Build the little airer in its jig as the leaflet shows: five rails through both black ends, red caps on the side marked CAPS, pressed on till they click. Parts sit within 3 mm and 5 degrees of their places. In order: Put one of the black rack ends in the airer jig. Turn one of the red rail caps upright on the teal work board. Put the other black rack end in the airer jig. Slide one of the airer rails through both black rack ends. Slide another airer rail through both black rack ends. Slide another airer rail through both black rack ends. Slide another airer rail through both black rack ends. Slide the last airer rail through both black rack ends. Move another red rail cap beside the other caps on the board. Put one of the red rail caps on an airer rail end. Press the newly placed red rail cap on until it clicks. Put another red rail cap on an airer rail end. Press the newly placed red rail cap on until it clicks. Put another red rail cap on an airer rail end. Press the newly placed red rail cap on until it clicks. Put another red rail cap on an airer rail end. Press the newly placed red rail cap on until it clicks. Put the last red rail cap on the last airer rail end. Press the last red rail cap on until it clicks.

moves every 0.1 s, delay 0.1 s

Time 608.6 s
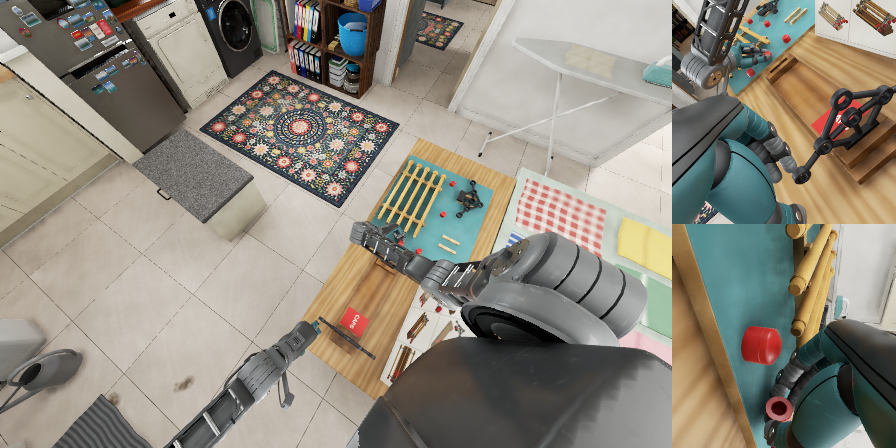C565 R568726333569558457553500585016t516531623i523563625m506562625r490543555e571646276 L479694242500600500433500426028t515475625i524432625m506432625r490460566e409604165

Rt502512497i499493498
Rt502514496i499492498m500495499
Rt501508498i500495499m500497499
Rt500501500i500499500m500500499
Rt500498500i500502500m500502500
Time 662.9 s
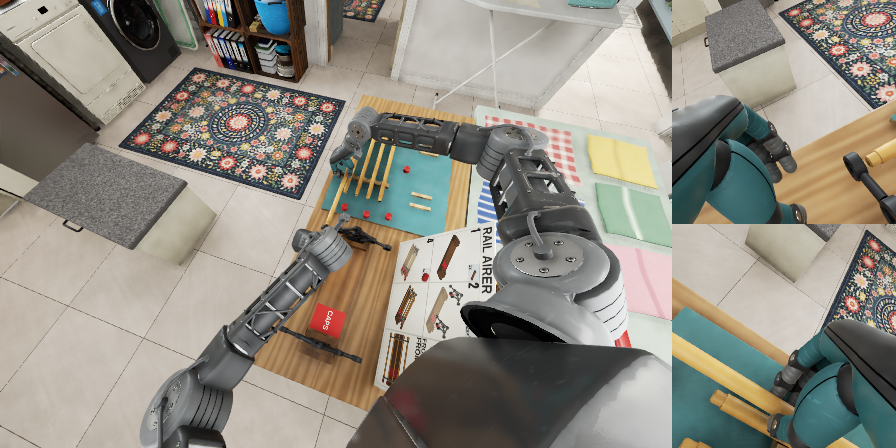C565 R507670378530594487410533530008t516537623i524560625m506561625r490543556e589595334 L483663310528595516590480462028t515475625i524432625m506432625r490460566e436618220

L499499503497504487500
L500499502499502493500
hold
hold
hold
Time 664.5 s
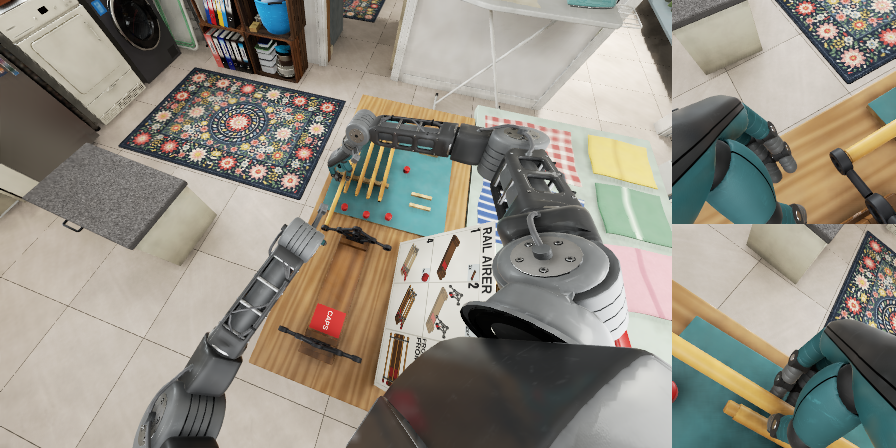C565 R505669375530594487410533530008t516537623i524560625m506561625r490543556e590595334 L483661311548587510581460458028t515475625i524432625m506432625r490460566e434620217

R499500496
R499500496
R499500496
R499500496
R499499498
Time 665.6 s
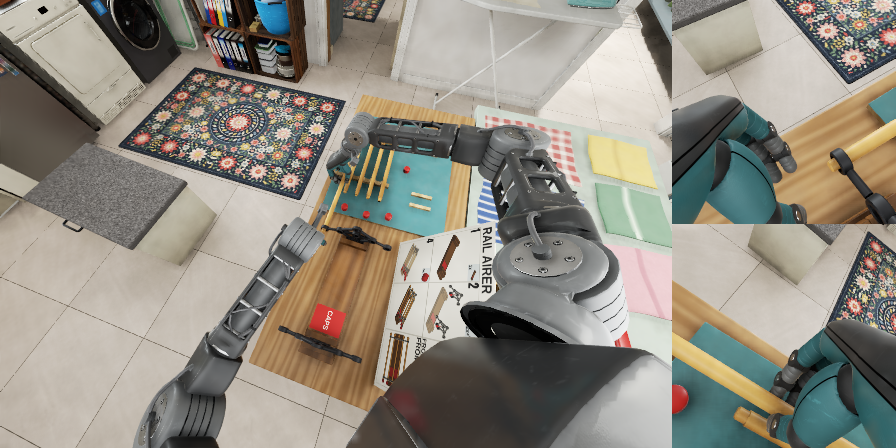C565 R504669372530594487410533530008t516537623i524560625m506561624r490543556e590595334 L483661311548587509582460459028t515475625i524432625m506432625r490460566e434619217

R491501472500501500500 L503502499497498517500e505482521
R489502466 L504503499496497522500e509476528
R488501464500501500500 L502503499497497524500e518485525
R489501463 L503504498497497523500
R489501463500501500500 L504504498497497520500
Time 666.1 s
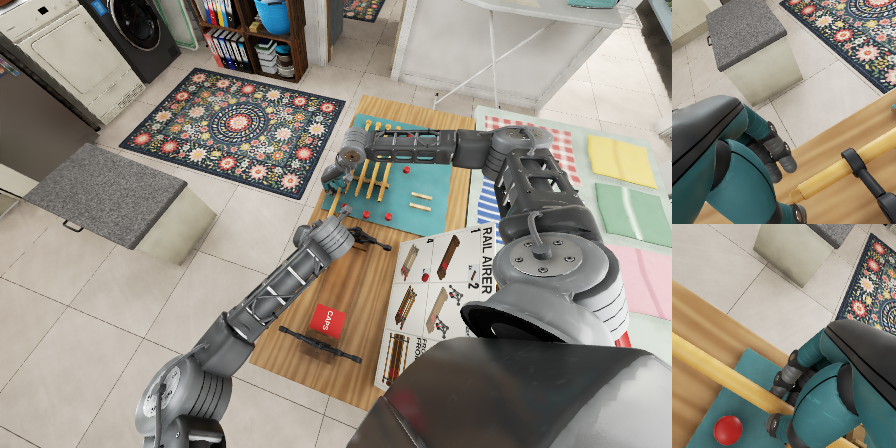C565 R499670357530594487411533531008t516537623i524560625m506561624r490543556e591594333 L483663310517598506592487463028t515475625i524432625m506432625r490460566e439612227

R488500465 L503504499497498516500e522502511
R490500472 L501505499498499510500e516508503
R494500479 L501507499499500504500e510508499
R497500489 L500507500500500502500e506507497
L500507501e505508496
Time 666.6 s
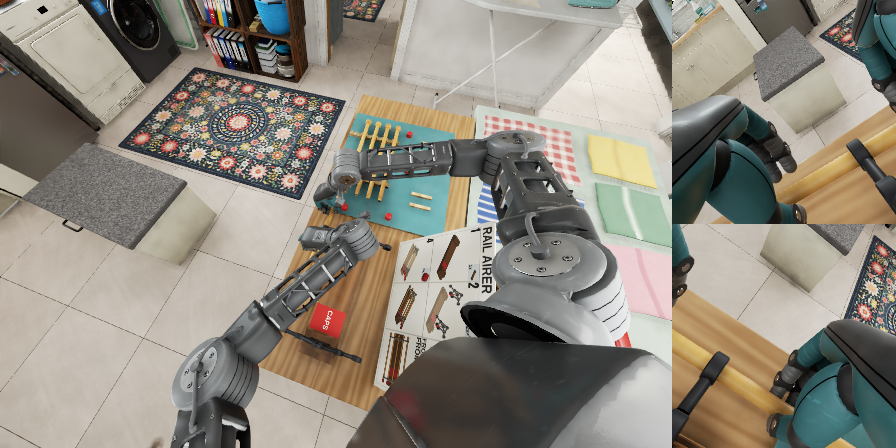C565 R494670340530594487411533532008t516537623i524560625m506560624r490543556e590597333 L483666309492600502594508466028t515475625i524432625m506432625r490460566e449613232

L500506500
R500500500500501500500 L500505499
R500500500 L499503499
L500502500
hold
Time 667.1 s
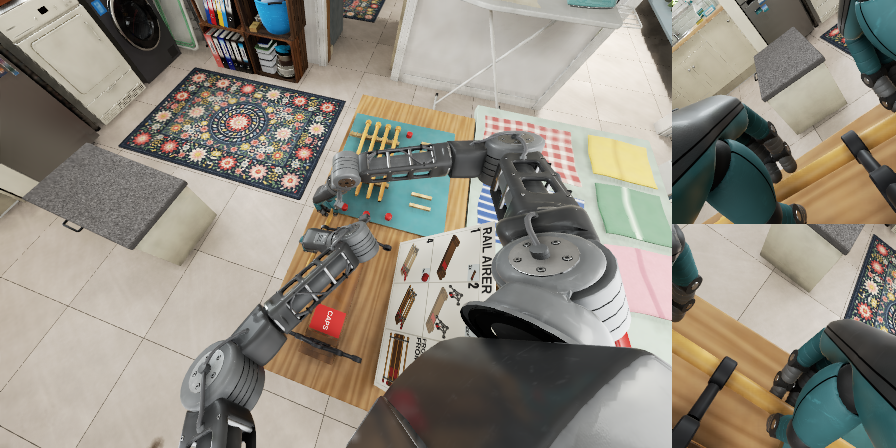C565 R494670339530594486411533533008t516537623i524560625m506560624r490543556e590597333 L483669309491600502594509466028t515475625i524432625m506432625r490460566e451616231

hold
L499499500t500494500i500505500m500505500
L499498501
L499498501t500495500i500505500m500505500
Lt500495500i500505500m500505500
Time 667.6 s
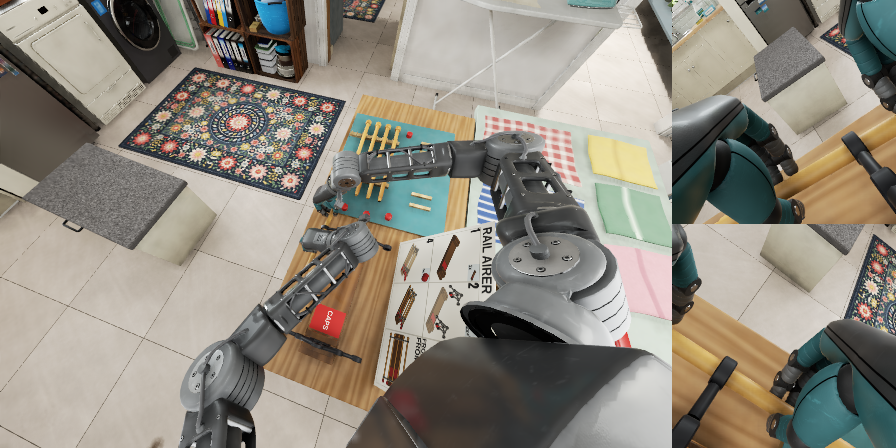C565 R494670339530594486411533533008t516537623i524560625m506560624r490543556e590597333 L483669309491600503594509466019t515470625i524436625m506436625r490460566e451616231

Lt500495500i500505500m501505500
Lt500495500i500505500m500506500
Lt500499499i500501499m500501499
Lt501490496i499504498m500505497r500500498
Lt502480493i498508497m500508496r500500497
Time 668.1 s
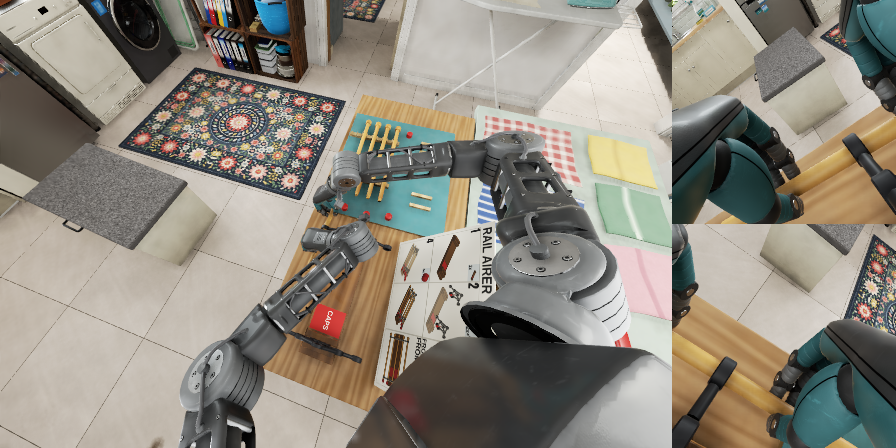C565 R494670339530594487411533533008t516537623i524560625m506561625r490543556e590597333 L483669309491600503594509466012t515467625i524440625m506440626r490460566e451616231

Lt502475490i498511496m499511494r500500497
Lt502477491i498511496r500500497
Lm499512495r500500497
Lr500500497
Rt502519492i498489496m499490496 Lr500500497
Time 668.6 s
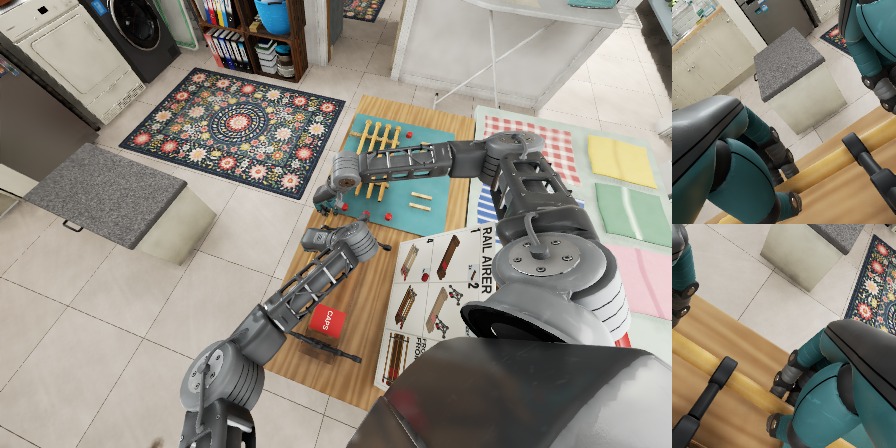C565 R494670339530594486411533532008t516537623i524560625m506561625r490543556e590597333 L483669309491600503594509466009t515465624i523441625m506440625r490460561e451616231

Rt501507498i499496499m500496499
Rt500499500i500501500m500501500 Lr500499497
Rt500497500i500503500m500503500
Rt500496500i500505500m500505500
Rt500491501i500507500m500507500r500498504 Lr500499499
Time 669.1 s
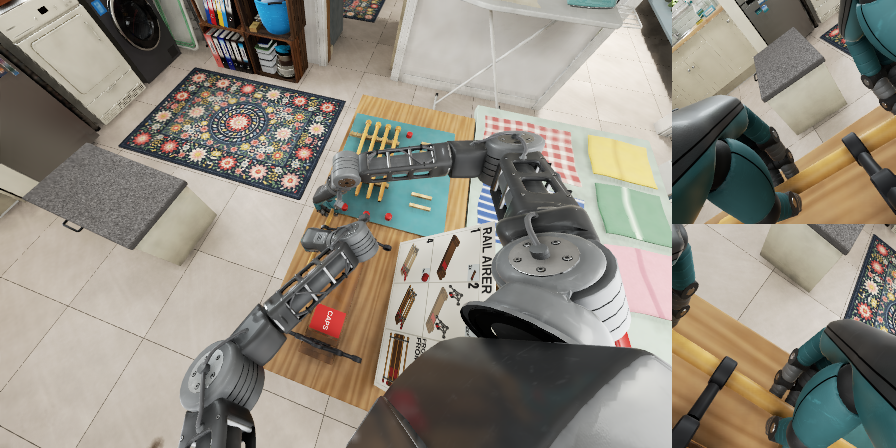C565 R494670339530594487411533533014t516535623i524563625m506563625r490543556e590597333 L483669309491600503594509466009t515465624i523441625m506441625r490459557e451616231

Rt499492501i500505500m500504500r500499505
Ri499502500r500499505
R500499500r500499505 Lr500499499
R498491502r500499504
R496482506t500499500r500499504 L499500499
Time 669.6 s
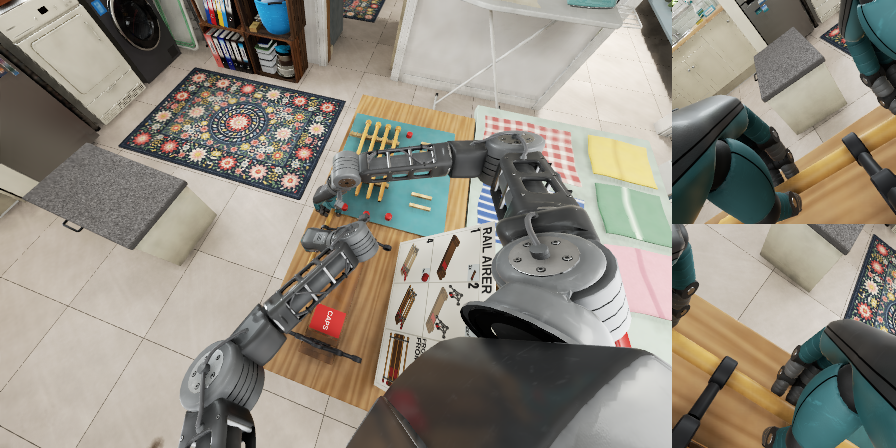C565 R494670339530594486411533533027t515526624i524568625m506568625r490541563e590597333 L483669309491600503594509466009t515465624i523441625m506441625r490457556e451616231

R502480520501499501500 L496500490
R511483535501499503500 L492500479
R519487546501499504500 L489501469
R522490553502499504500 L487502463
R522491556502499504500 L485502460e472506475
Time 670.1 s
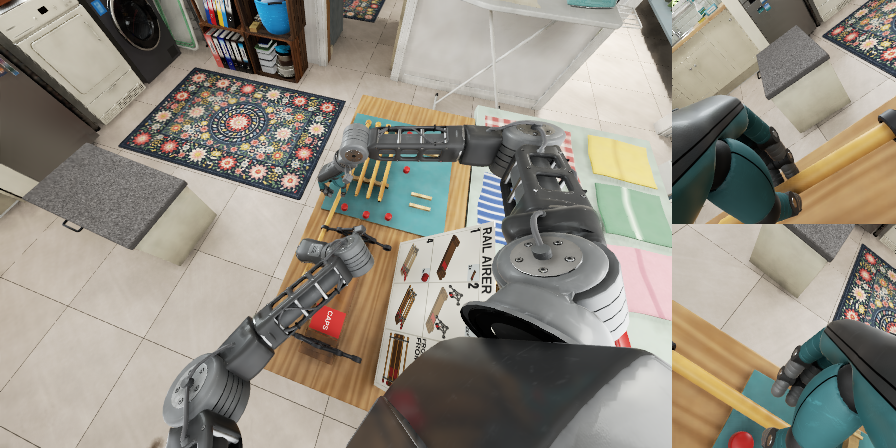C565 R499661356526596489409528532028t515525624i523568625m506568625r490540566e594591333 L479669299491600503594509466009t515465624i523441625m506441625r490457556e444618226

R521490556502499504500 L484501460e472503474
R522489556502499504500 L485500460e475503473
R523490556502498504500 L486500461e477503473
R524492556502498505500 L488501467e480499479
R523493557503499505500 L491501474e484494487
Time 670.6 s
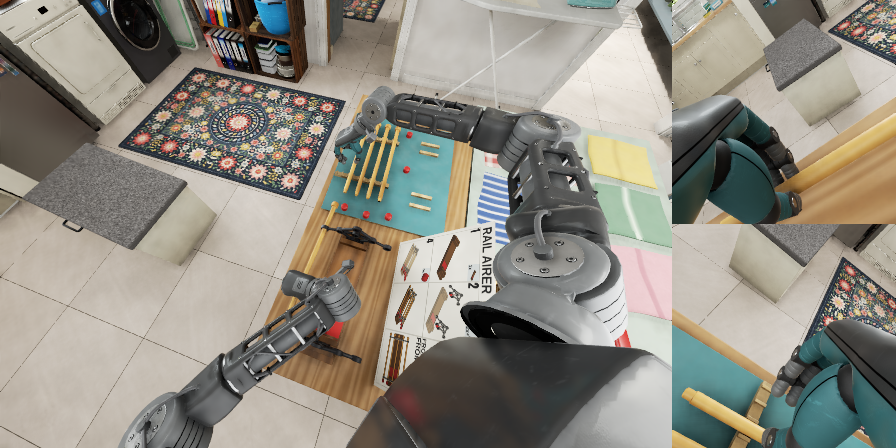C565 R511656387519598492407520530028t515525624i523568625m506568625r490540566e596587333 L471669277492600503594509466009t515465624i523441625m506441625r490457556e430621211

R521500556503499503500 L495500486e490494494
R518508551502499502500 Le497497499
R513514537 L500500500
R508516523
R504512511501500500500
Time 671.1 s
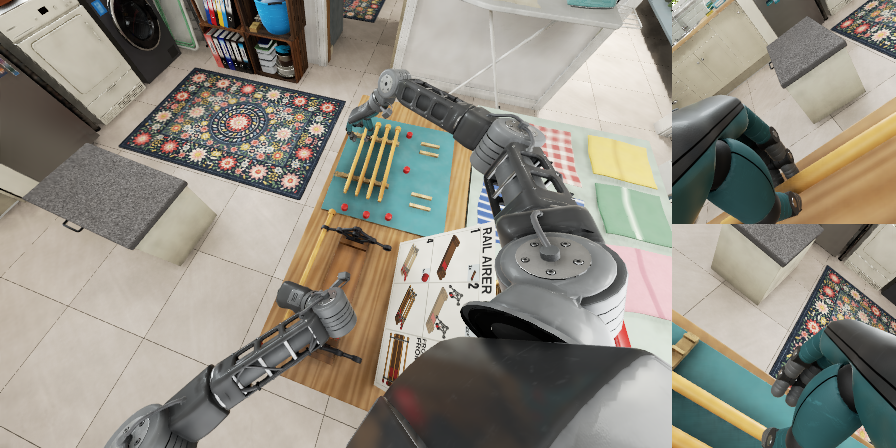C565 R521658412513599495405514529028t515525624i523568625m506568625r490540566e586593336 L469669272491600503594509466009t515465624i523441625m506441625r490457556e425619207

hold
hold
hold
L500499498e498497502
L500499496e496494502
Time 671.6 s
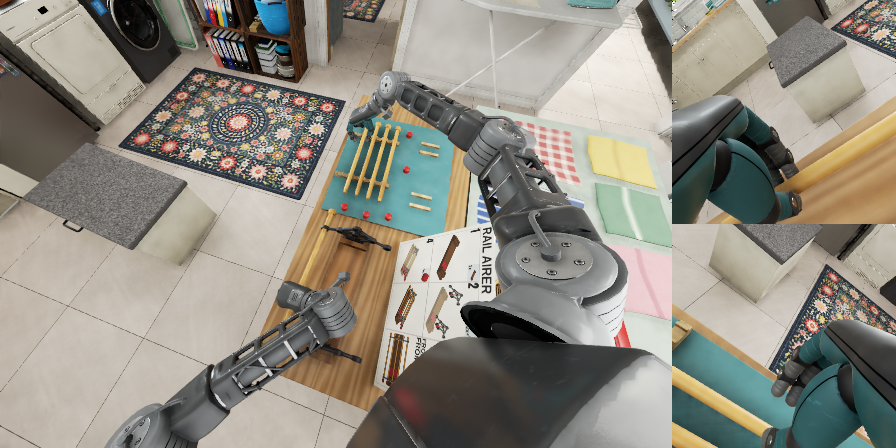C565 R521660414513599496405514529028t515525624i523568625m506568625r490540566e583594336 L469669272491600503594509466009t515465624i523441625m506441625r490457556e425619207

L499499493e494494500
L498500491e494495497
L497500492e495497496
L498501495e497498497
L499500497e498498499
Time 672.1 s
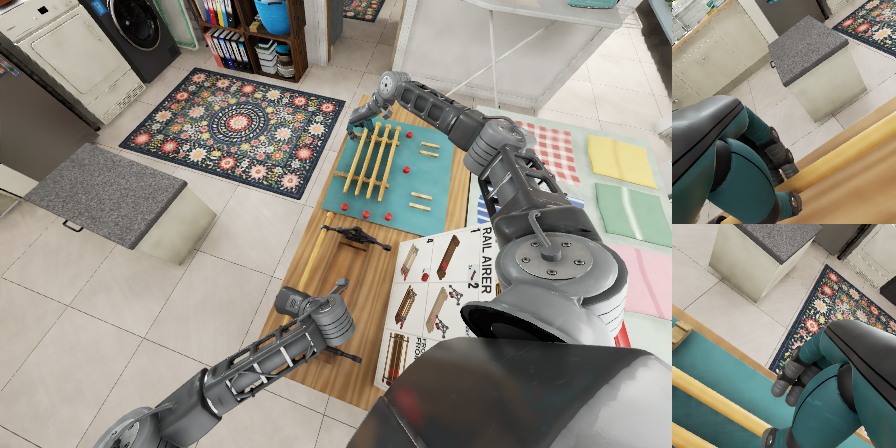C565 R521660414513599496405514529028t515525624i523568625m506568625r490540566e583594336 L468669268491600503594509466009t515465624i523441625m506441625r490457556e422616207

L499499497e497497500
L498500495e496498498
L498500494e496499496
L499500496
L499500499m499512493
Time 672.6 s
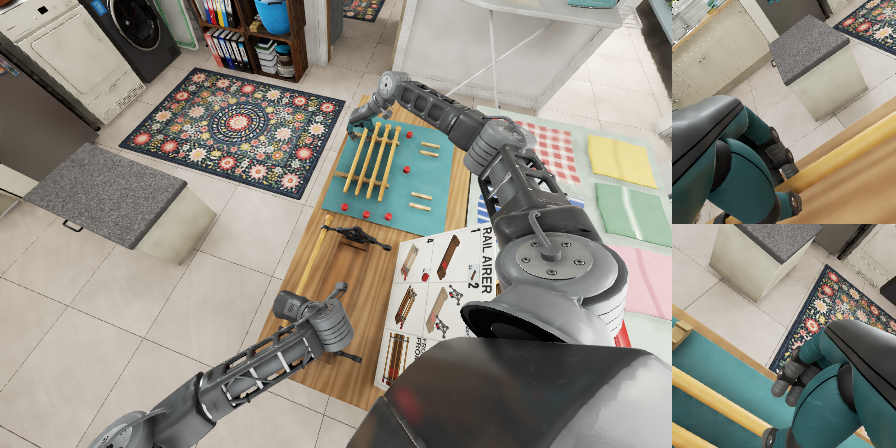C565 R521660414513599496405514529028t515525624i523568625m506568625r490540566e583594336 L468669266491600503594509466009t515465624i523441625m506441625r490457556e421615206

hold
hold
R498511499 Lt502483494i499508497m500509496
R496522499 L500498500t501494498i500503499m500503499e499496503
R497526497 L501488500t500501500i500499500m500499500e493477516
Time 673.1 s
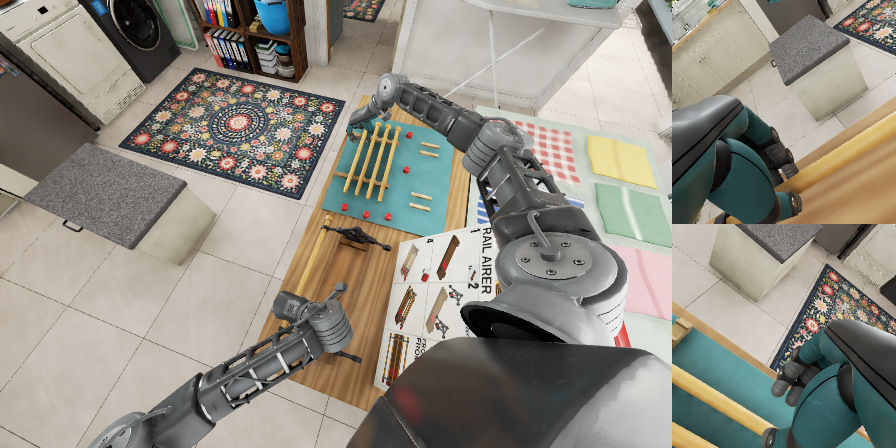C565 R521664414513599496405514529028t515525624i523568625m506568625r490540566e582595336 L467669266491600503594509466010t515465624i523441625m506440625r490457556e420615205

R499524497 L503477502t500503500i500497500m500497500e491462526
R501520499 L507469514t500504500i500495500m500495500e498461531
R503516500 L510469524t500508500i500493500m500492500r500502504e506468531
R502509500 L510475527r500501505e509478525
L508484522i500497500m500497500r500500506e508487517
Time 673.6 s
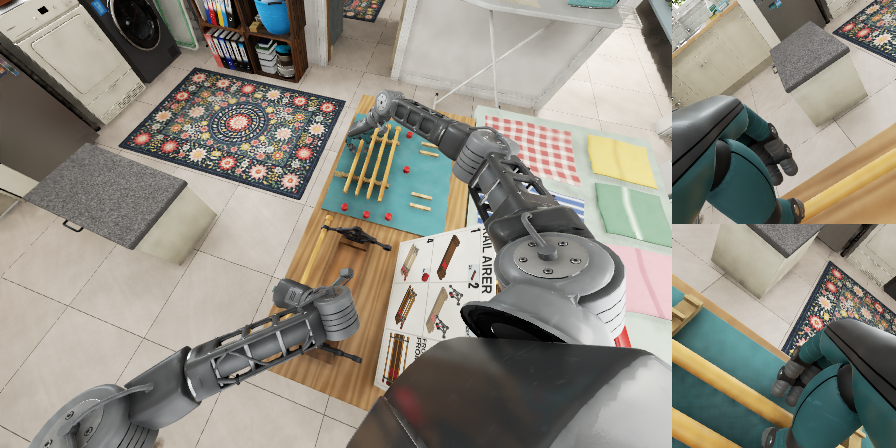C565 R521675413513599496405514529028t515525624i523568625m506568625r490540566e579600335 L471656273491600503594509466023t515472624i524434625m506433625r490458558e420599218

L504492512r500501506
hold
Lr500501503
hold
Rt500504500i500494500m500494500 L501500502500500499500r500500501
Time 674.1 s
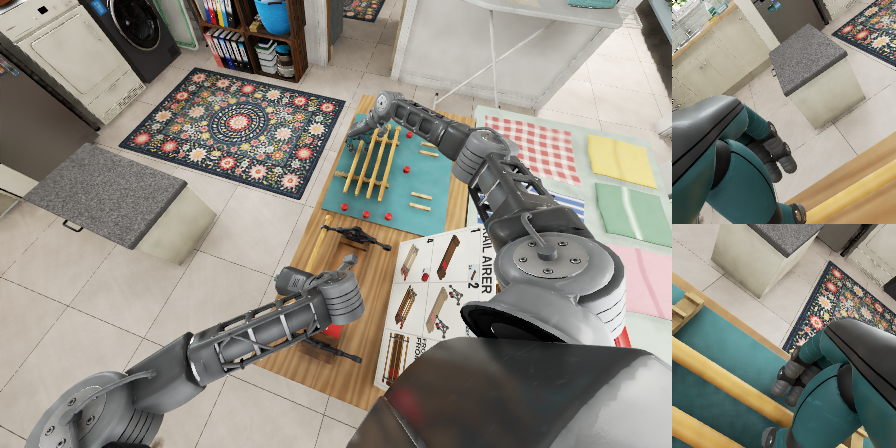C565 R521675413513599496405514529028t515525624i523568625m506568625r490540566e579600335 L472653277491600502594509466028t515474624i524432625m506432625r490460565e422596223

R500501500t500511500i500489500m500489500 L506497510501501494500e500493503
Ri500490500 L513495519502501489500e501489506
R500501500t500506499i500497499m500497499r500500499 L520493530503502483500e503493506
Rt502515494i499494497m499494496r500500497 L527493538503503477500e505504503
Rt503525489i498489495m499489494 L530492543504503475500e507511502
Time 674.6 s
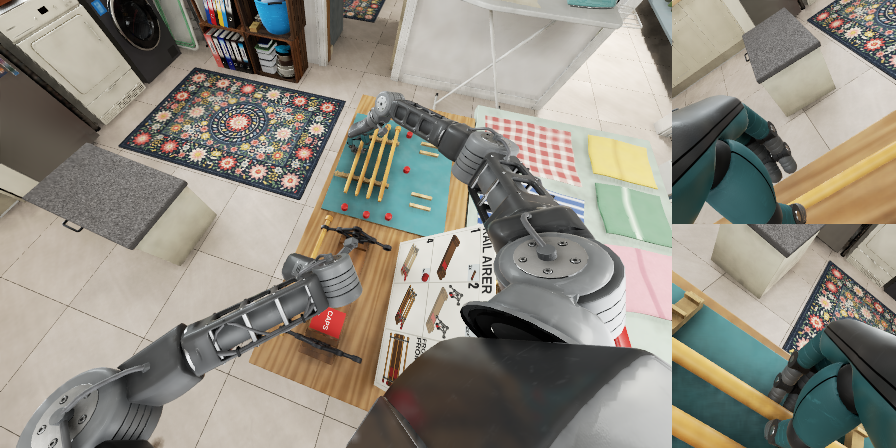C565 R521675413513599496405514529012t515533624i524560625m506560625r490541565e579600335 L480650288512599505593491464028t515474624i524432625m506432625r490460566e423593225

R500499500t503525489i498487495m499488494r500500497 L530493544504503475500
R500493500i498486495m500487494r500500497 L525502537504503479500e512522500
R500485499500500499500 L518513526503502484500
R500478492499501497500r500500497 L510520513502501491500
R500472484498501495500t502524490i497487495 L504521504
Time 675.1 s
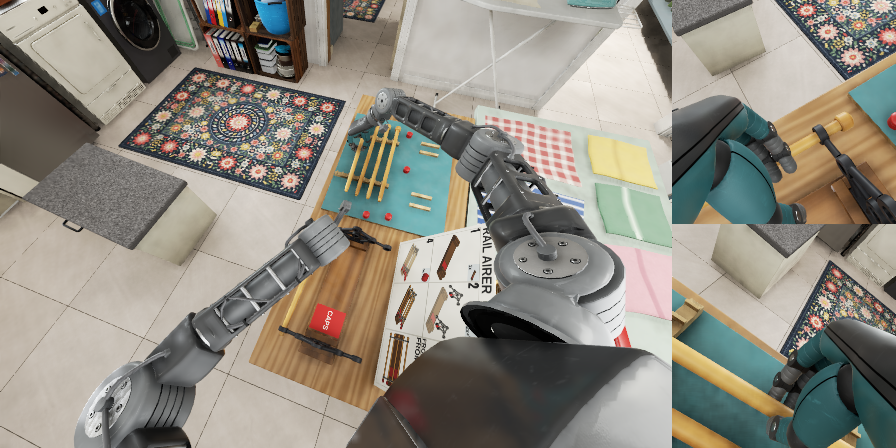C565 R521671412514599496406515529009t515535623i525559625m507560624r490541561e580599335 L495652306547588509582460459028t515474624i524432625m506432625r490460566e428602226

R500467474497502492500r500501497 L501514500
R500467467496503490500
R499477463496502491500
R499491461497501493500t503523491r500501498
R500503462498501496500
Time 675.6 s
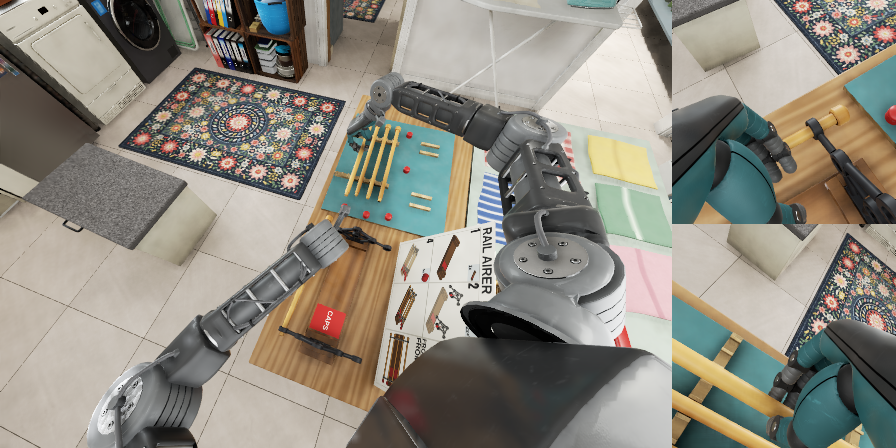C565 R521656396529595490410530532009t515535623i524559625m507560624r490542557e592589334 L495656307548587509581459458028t515474624i524432625m506432625r490460566e430605225

R501511467 L500500499
R501512474t503523491i497488496m498489495r500501500
R501510481
R501505490
Rt502522491
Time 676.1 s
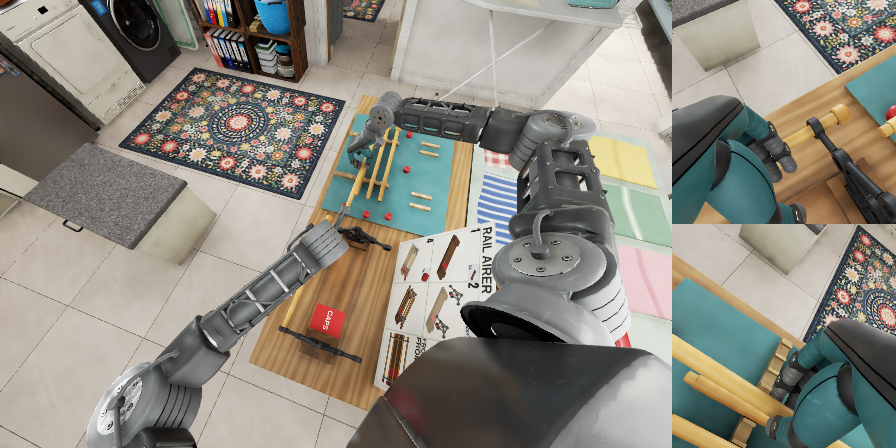C565 R522661381531594489411533532009t516535623i523560625m506559624r490543556e600585332 L495656306548587509581459458028t515474624i524432625m506432625r490460566e429605225

hold
hold
hold
R497505494499499500500
R495509488498499501500
R494509485497499501500
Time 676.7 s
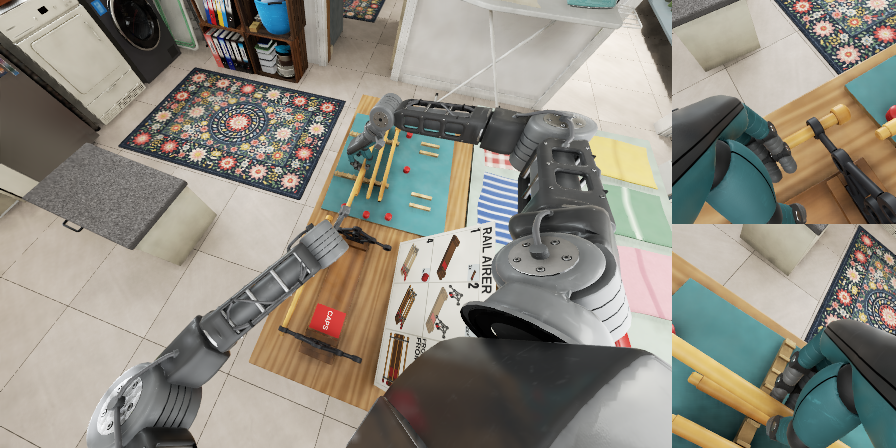C565 R521662380531594488411533531009t515535623i523560625m506559624r490543556e600585331 L495656307548587509581459458028t515474624i524432625m506432625r490460566e430605225

R495506486498499501500t502521492e499499501
R496503488e500496501
R497500491
R499500495
R500500498499500500500
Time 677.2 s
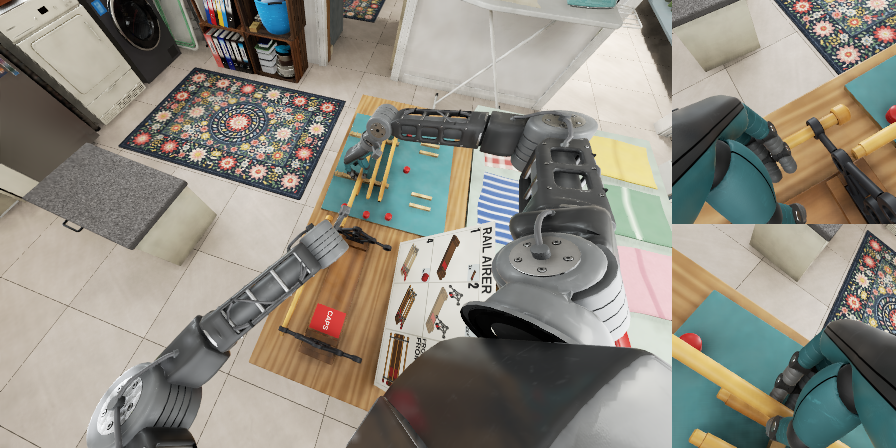C565 R519665373530595486410532529009t515535623i523559625m506559624r490543556e601584331 L495656306548587509581459458028t515474624i524432625m506432625r490460566e430605225

hold
Ri499488495m500490496
hold
L500501499501498505500
Rt501521492i498489496 L501501498502497511500
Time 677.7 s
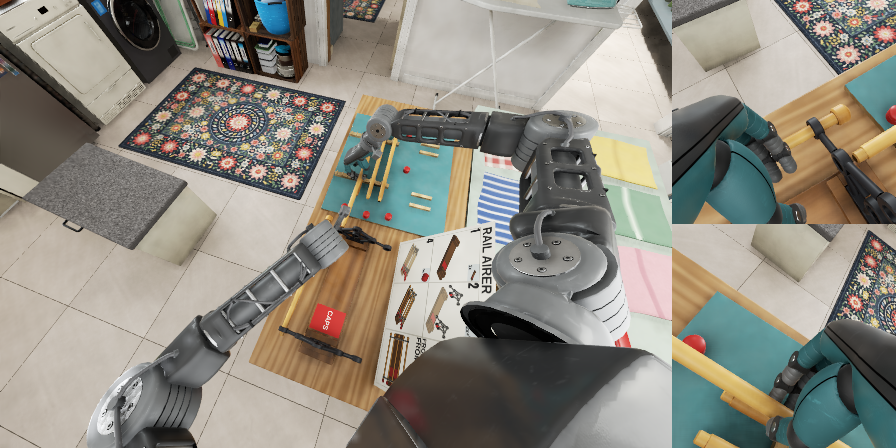C565 R519665373530594486410533529009t515535624i524559625m506559625r490543556e601584331 L495656306548587509581459458028t515474624i524432625m506432625r490460566e430605225

L503502496504496518500e516502512
L504504495505495523500e525512511
L505504494505494524500e530517510
L504503495505494523500e531517509
L502503496505495519500e526516505
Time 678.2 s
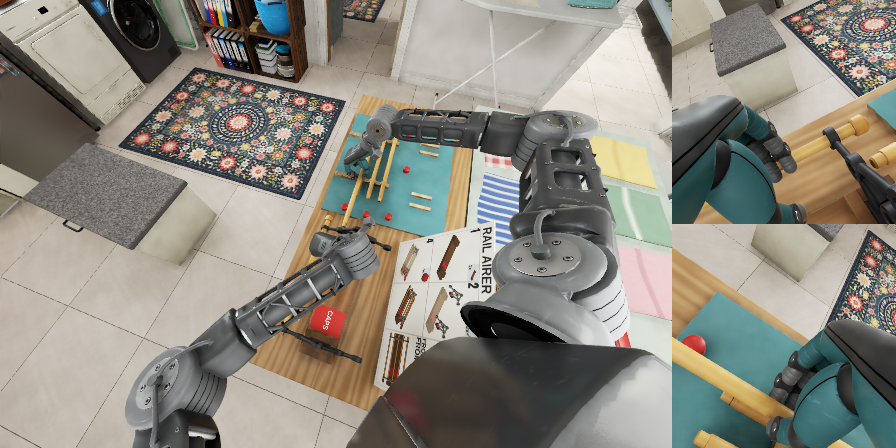C565 R519665373530594486410533529009t515535623i523559625m506559625r490543556e601584331 L495658305516597519593492464028t515474624i524432625m506432625r490460566e439608230

L502502497503496513500e520513502
L501502499502498507500
hold
hold
hold
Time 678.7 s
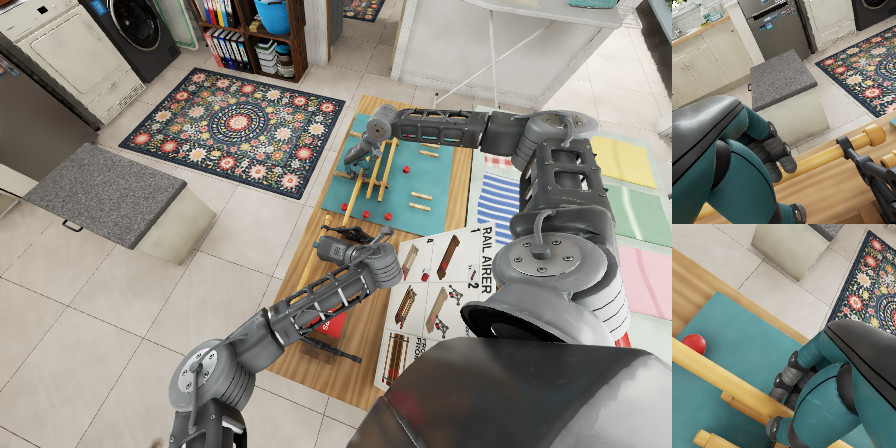C565 R519664373530594486410533529009t515535623i523559625m506559625r490543556e601584331 L495659304494597524594514469028t515474624i524432625m506432625r490460566e448613232

R500500500503502499500
R500500500505504498500
hold
hold
Rt503520492i498490496
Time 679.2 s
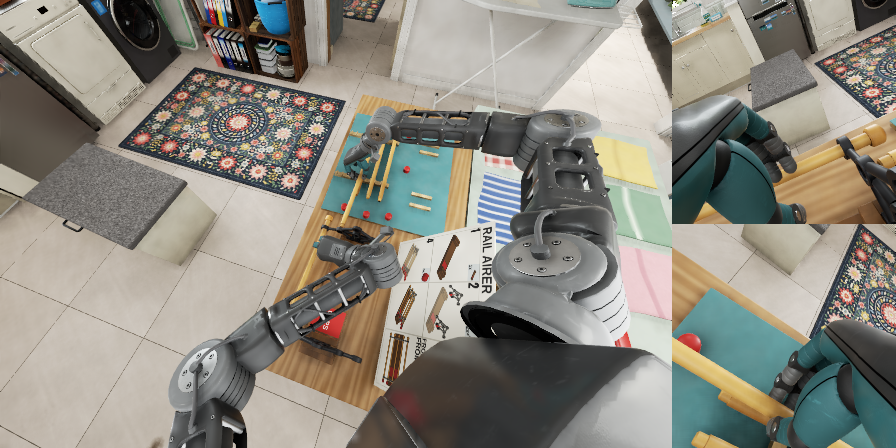C565 R519665373531594489412533534009t515535623i523559625m506559625r490543556e601584331 L495659304494597524594513469028t515474624i524432625m506432625r490460566e448613232

hold
L500500500499500499500
L499499501498501495500e497507493
Rt502521491i498489495 L499498502498503489500
R500500500 L498498503496504483500
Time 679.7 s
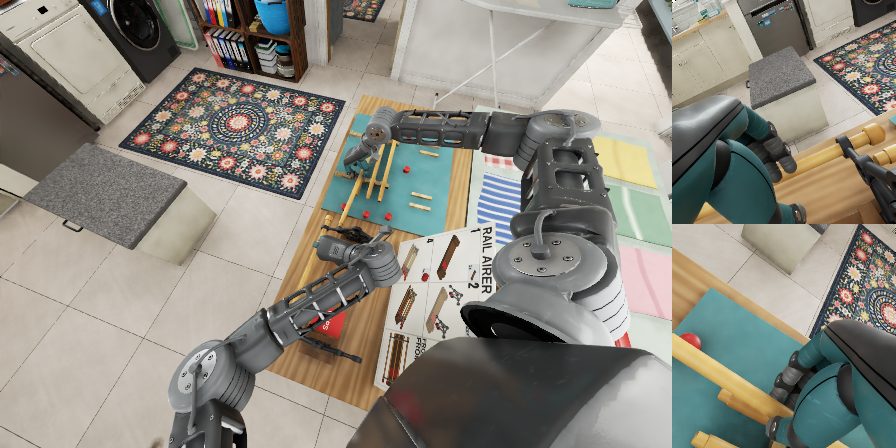C565 R519664373531594489412533534009t515535623i523559625m506559625r490543556e601584331 L495659304497597523594510469028t515474624i524432625m506432625r490460566e447614230

L497497504495506478500
Rt502523490i499487495m499488494 L497497505495506476500e477499486
Rt502524490 L497497504495506476500e475490490
L498497504496505481500e481493492
L499498503498503487500
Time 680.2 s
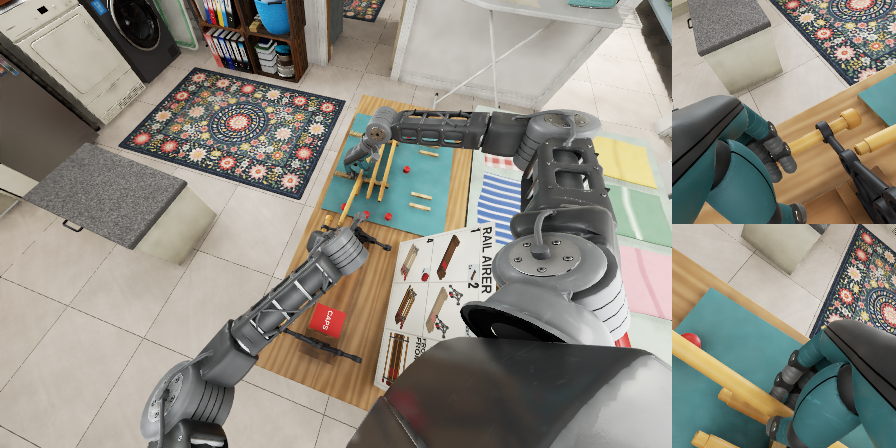C565 R519665373531594489412533534009t515535623i524559624m506559625r490543556e601584331 L495657306537592513587471460028t515474624i524432625m506432625r490460566e437615223

L500499502499502493500
hold
L499500500
hold
hold
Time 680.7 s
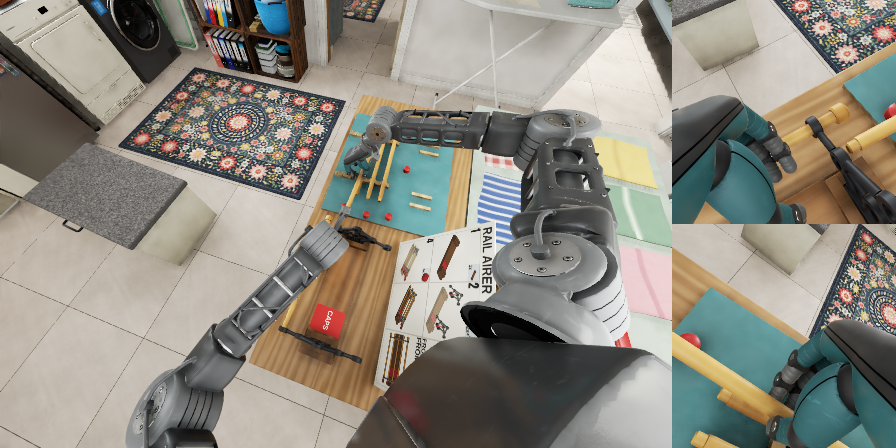C565 R519664373531594489412533534009t515535623i524559624m506559625r490543556e601584331 L495656306549587509581459458028t515474624i524432625m506432625r490460566e434615221

hold
R502503498
R504505496
R504504497
hold
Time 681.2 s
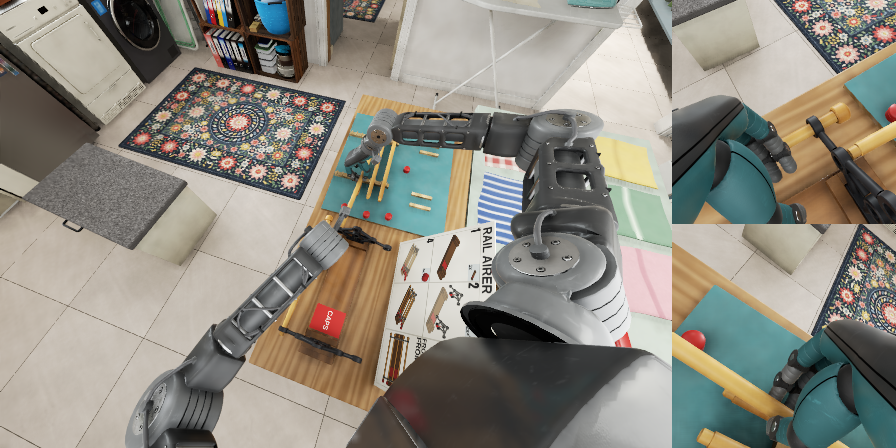C565 R520666372531594489412533533009t515535623i524559624m506559625r490543556e602583331 L495657306549587509581459458028t515474624i524432625m506432625r490460566e434615221

hold
hold
hold
L501500499501498506500e500492507
L502501498502497512500
L503502496504496518500
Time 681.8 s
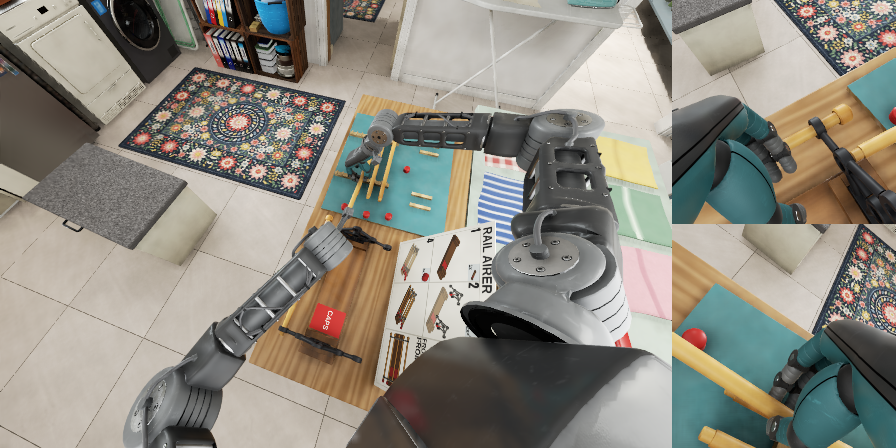C565 R520666372531594489412533533009t515535623i524559624m506559625r490543556e602583331 L495657306543590511584465459028t515474624i524432625m506432625r490460566e434614222

L503503495505494522500
L503503495505494524500e523500515
L503503495505494524500e528508511
L503503496504495519500e525512505
L502502497503496513500e519512501
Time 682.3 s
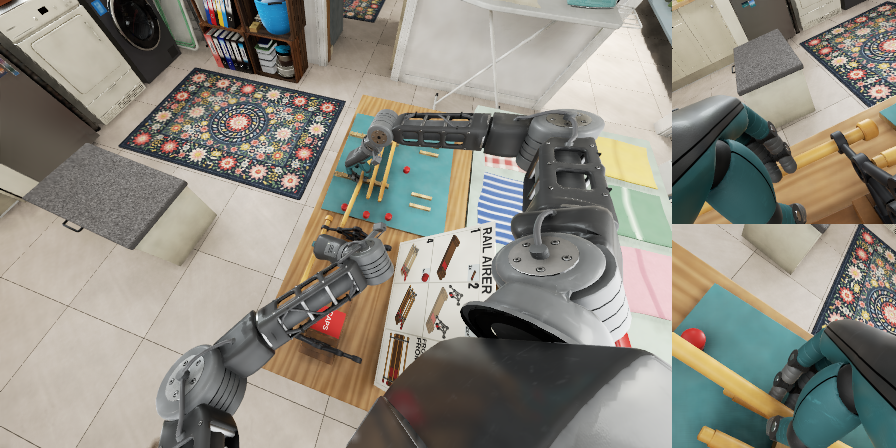C565 R520666372531594489412533534009t515535623i524559624m506559625r490543556e602583331 L495659304503597522594505467028t515474624i524432625m506432625r490460566e444613229

hold
L500501499500500502500
hold
hold
R499499499
R499498498
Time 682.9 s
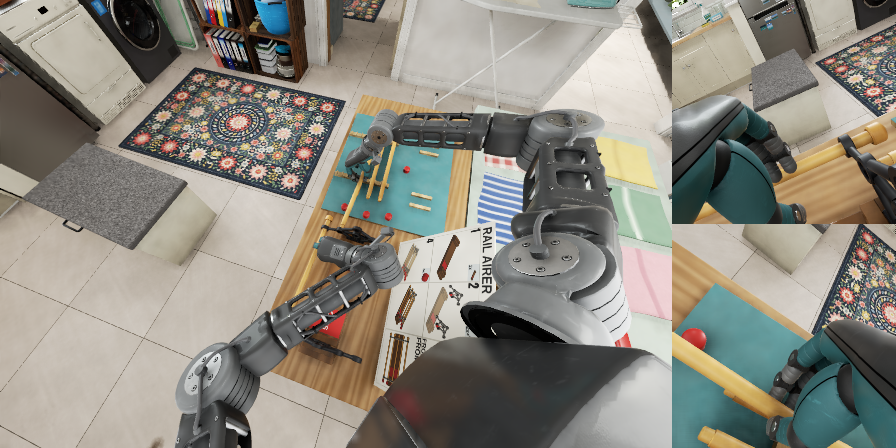C565 R520666372531594489412533533009t515535623i524559624m506559625r490543556e602583331 L495659303494597524594514469028t515474624i524432625m506432625r490460566e449616230

R498498496
R498499494
R497500493
R498500493
R498500494
